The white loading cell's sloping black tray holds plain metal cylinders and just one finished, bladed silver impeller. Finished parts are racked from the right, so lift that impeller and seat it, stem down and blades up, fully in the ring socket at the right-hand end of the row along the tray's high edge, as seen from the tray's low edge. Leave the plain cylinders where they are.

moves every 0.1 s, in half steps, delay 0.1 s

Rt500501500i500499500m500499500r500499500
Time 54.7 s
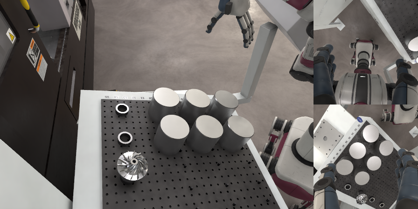C549 R555613425500600500582500443126t500425645i523574647m500574647r477574647e621594403 L644624326500600500418500557126t500576645i523426647m500426647r477426647e717590349

R497502495499500502500t500505500i500495500m500495500r500495500
R491506489497502503500
R480512475494504507500t500501500i500501500m500501500r500501500
R467520463493504510500t500508502i500497501m500497501r500497501
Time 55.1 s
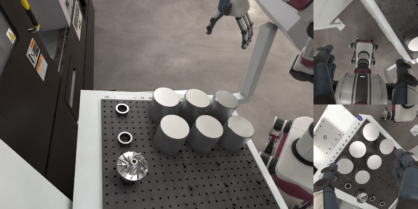C549 R554614423498600499581501442122t500429645i523569647m500569647r477569647e621594403 L644624326500600500418500557126t500576645i523426647m500426647r477426647e717590349

R457526447489504515500t500501500i500501500m500501500r500501500
R449532434486506519500t500508502i500495501m500495501r500495501
R442534428485508521500t500515503i500491502m500491502r500491502
R439536425485510523500t500520503i500488502m500488502r500488502
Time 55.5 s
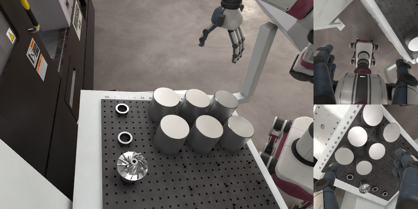C549 R544620411487599491578505438117t500434647i523568648m500568648r477568648e621596398 L644624326500600500418500557126t500576645i523426647m500426647r477426647e717590349

R438538423482510524500t500515502i500491501m500491501r500491501
R438538423482508524500t500487497i500507498m500507498r500507498
R438538423482508524500t500482496
R438538423482508524500t500484496
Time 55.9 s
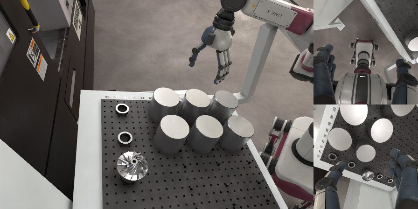C549 R530628395471594481573509432103t500441649i523563648m500563648r477563648e620601391 L644624326500600500418500557126t500576645i523426647m500426647r477426647e717590349

R438540423482508524500
R437540425483508522500i500501499m500501499r500501499
R438540423485508523500
R438538423484508524500
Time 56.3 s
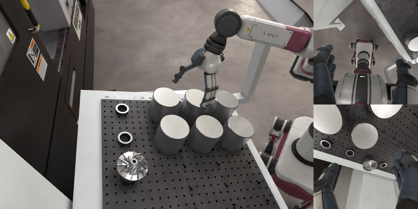C549 R517636378455585472567512427119t500431645i523568647m500568647r477568647e619607384 L644624326500600500418500557126t500576645i523426647m500426647r477426647e717590349

R438538421482510524500
R438538423482510524500
R438540423482508524500
R439540425484508524500
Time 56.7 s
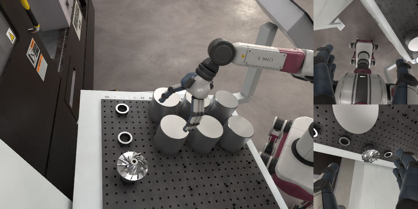C549 R503644362440573467560513421120t500430645i523568646m500568646r477568646e617615377 L644624326500600500418500557126t500576645i523426647m500426647r477426647e717590349

R444536431485508523500
R452530437486506519500
R459526450488506517500
R466522460492504514500
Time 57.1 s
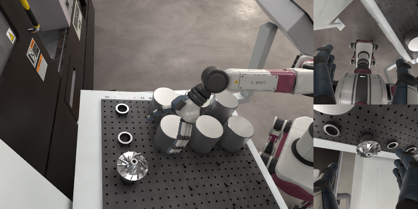C549 R492651347429560463554512417120t500430645i523568646m500568646r477568646e613624372 L644624326500600500418500557126t500576645i523426647m500426647r477426647e717590349

R476516470493502510500
R484508478494502507500
R491506487
R497502495499500502500
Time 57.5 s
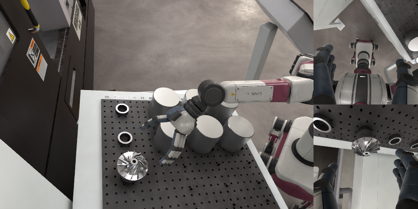C549 R487654342425554463551512415120t500430645i523568646m500568646r477568646e610629371 L644624326500600500418500557126t500576645i523426647m500426647r477426647e717590349

hold
hold
R490506497
R480514492499500502500
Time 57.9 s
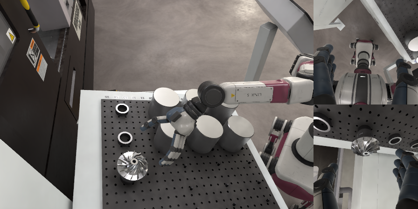C549 R487654341424554462551512415120t500430645i523568646m500568646r477568646e610629370 L644624326500600500418500557126t500576645i523426647m500426647r477426647e717590349

R463530485
R453540477
R444546473
R439548473
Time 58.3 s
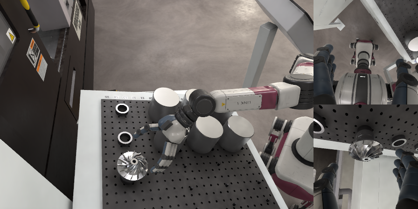C549 R478661337424553463551512415120t500430645i523568646m500568646r477568646e603635372 L644624326500600500418500557126t500576645i523426647m500426647r477426647e717590349

R446542477
R460534482
R473522486
R484514491
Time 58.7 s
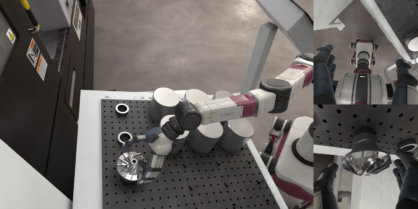C549 R468670333424554463551512415120t500430645i523568646m500568646r477568646e589646379 L644624326500600500418500557126t500576645i523426647m500426647r477426647e717590349

R491508495
R496502499
hold
Rt500505500i500495500m500495500r500495500
Rt500512500i500487500m500487500r500487500
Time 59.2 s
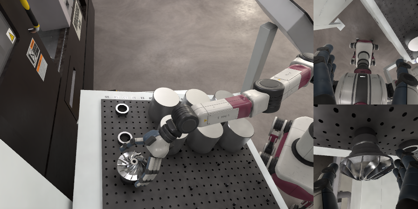C549 R467671332424553463551512415120t500430645i523568646m500568646r477568646e585649382 L644624326500600500418500557126t500576645i523426647m500426647r477426647e717590349

Ri500488500m500488500r500488500
Rt500509500i500488500m500488500r500488500
Ri500488500m500501500r500488500
Rt500493499i500488500r500488500
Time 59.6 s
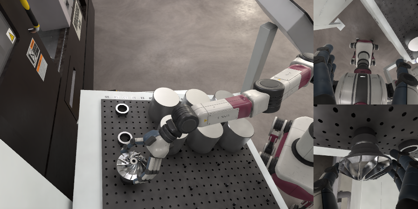C549 R467671332424553462551512415100t500440645i523555646m500558646r477555646e585649382 L644624326500600500418500557126t500576645i523426647m500426647r477426647e717590349

Rt500500501i500499501m500496501r500498501
Rt500513502i500497501m500489501r500494501
Rt500525502i500493501m500484501r500489501
Rt500527501i500489500m500484501r500484500
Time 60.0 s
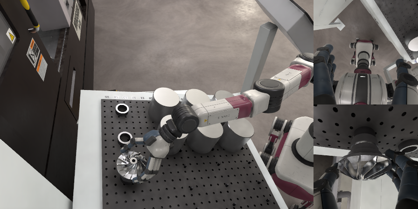C549 R467671332424553462551512415100t500439646i523548647m500556647r477552647e585649382 L644624326500600500418500557126t500576645i523426647m500426647r477426647e717590349

Rt500526500i500488499m500478500r500479499
Rt500526498i500490498m500476499r500477498
R502494501
R504486501i500492499
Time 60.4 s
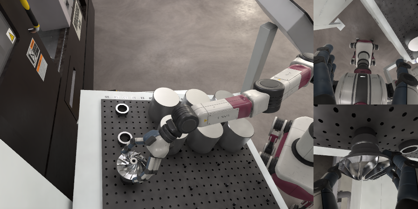C549 R467671332424553462551513415095t500443645i523541647m500556647r477552647e585649382 L644624326500600500418500557126t500576645i523426647m500426647r477426647e717590349

R508474502
R514464502499500502500
R516460503
R516458503
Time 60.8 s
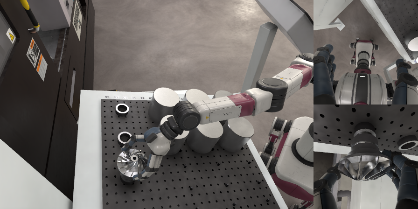C549 R468666332424553462551512415095t500442644i523541647m500555647r477551646e587647381 L644624326500600500418500557126t500576645i523426647m500426647r477426647e717590349

R515452507
R517450513501498502500t500528500m500479500r500479499
R515450534501496504500
R509458555501494504500
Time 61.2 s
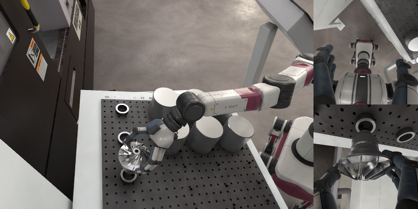C549 R471657334424552462552513415095t500442644i523541647m500555647r477551646e590641380 L644624326500600500418500557126t500576645i523426647m500426647r477426647e717590349

R497476580501494504500
R488492595503494505500
R485500604503494505500
R485498606500494506500
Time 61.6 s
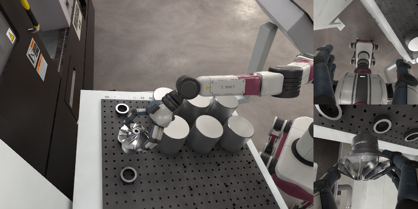C549 R470653352424550459555516418096t500442644i523541647m500555647r477551646e593632381 L644624326500600500418500557126t500576645i523426647m500426647r477426647e717590349

R486498609500494506500
R486498609503494505500
R484500608503492505500
R482500607502492507500
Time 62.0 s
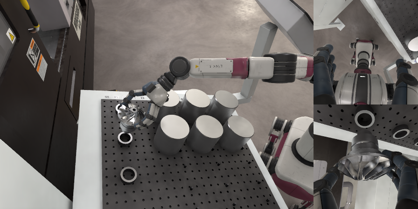C549 R466654375424547455558519421096t500442644i523541647m500555647r477551646e590625390 L644624326500600500418500557126t500576645i523426647m500426647r477426647e717590349

R483504606502494507500
R482508601500494506500
R482516588501496504500
R482522574501498502500
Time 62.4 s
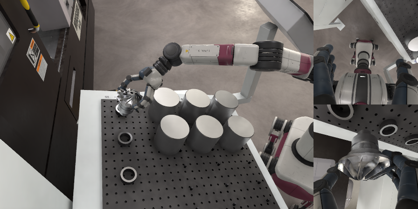C549 R462656396424544451561522424096t500442644i523541647m500555647r477551646e584623403 L644624326500600500418500557126t500576645i523426647m500426647r477426647e717590349

R485522556499498502500
R489518543499498502500
R493512529
R497508518
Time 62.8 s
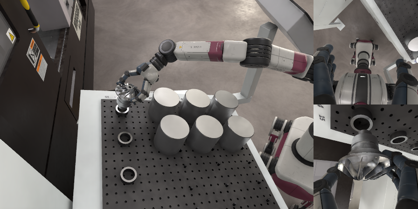C549 R458661408425543450562523425096t500442644i523541647m500555647r477551647e578626412 L644624326500600500418500557126t500576645i523426647m500426647r477426647e717590349

R498502508
hold
R502494501
hold
hold
